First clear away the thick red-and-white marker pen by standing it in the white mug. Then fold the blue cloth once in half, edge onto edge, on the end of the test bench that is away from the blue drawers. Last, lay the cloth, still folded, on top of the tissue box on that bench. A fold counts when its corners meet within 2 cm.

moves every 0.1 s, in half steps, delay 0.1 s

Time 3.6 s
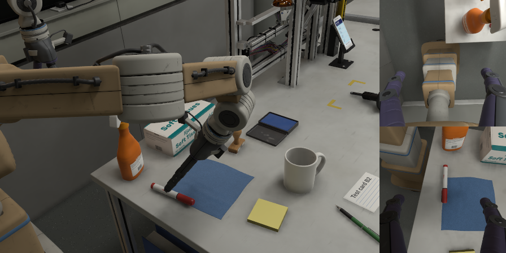C534 R485643417456584531557499582126t500426646i500574647e477559359 L402609457500600500575500434126t500575646i500426647e359528488

hold
R500494500
R498498499499500498500
hold
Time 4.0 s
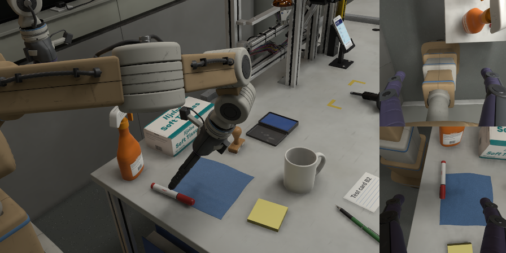C534 R487643417459586529557500582126t500426646i500574647e477557362 L402609457500600500575500434126t500575646i500426647e359528488

hold
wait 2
R494496500
R491494498
hold
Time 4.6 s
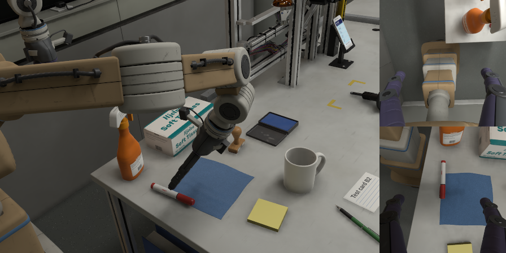C534 R486643417459587529557500582126t500426646i500574647e477557361 L402609457500600500575500434126t500575646i500426647e359528488

hold
hold
R494506502t500509500i500491500
R491518505t500512500i500488500
R491526505t500511500i500489500
